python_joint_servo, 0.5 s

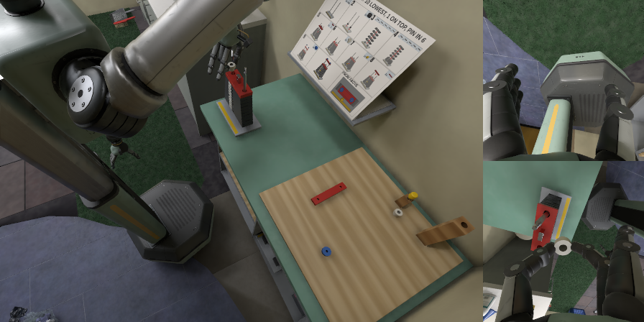R joints 123 18 -115 104 -69 27 -12, 482 -72 1172, 0 -1 -100, -99 -11 0, 22, tips 0 -21 145, 23 86 142, 0 18 146, -23 82 144. L joints 1 27 -107 29 -1 7 -90, -22 364 470, -17 -12 -98, 96 -25 -13, 126, tips 0 76 145, 23 -74 147, 0 -74 147, -23 -74 147. Torso joints 857. Base. Camera 37 -636 1701, 34 38 -86, 76 -65 2
right.servo_j([2.145, 0.307, -2.013, 1.821, -1.202, 0.472, -0.203])
right.gripper.move(0.022)
right.move_thumb(0.000, -0.021, 0.145)
right.move_index(0.023, 0.086, 0.142)
right.move_middle(0.000, 0.018, 0.146)
right.move_ring(-0.023, 0.082, 0.144)
left.servo_j([0.009, 0.473, -1.863, 0.500, -0.018, 0.126, -1.562])
left.gripper.move(0.126)
left.move_thumb(0.000, 0.076, 0.145)
left.move_index(0.023, -0.074, 0.147)
left.move_middle(0.000, -0.074, 0.147)
left.move_ring(-0.023, -0.074, 0.147)
torso.move(0.857)
base.move(0.000, 0.000, 0.000)

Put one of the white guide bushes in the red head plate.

right.servo_j([2.132, -0.034, -2.068, 1.347, -1.201, 0.665, -0.496])
right.gripper.move(0.007)
right.move_thumb(0.000, -0.013, 0.142)
right.move_index(0.023, 0.089, 0.139)
right.move_middle(0.000, 0.006, 0.142)
left.servo_j([0.008, 0.470, -1.863, 0.495, -0.018, 0.127, -1.562])
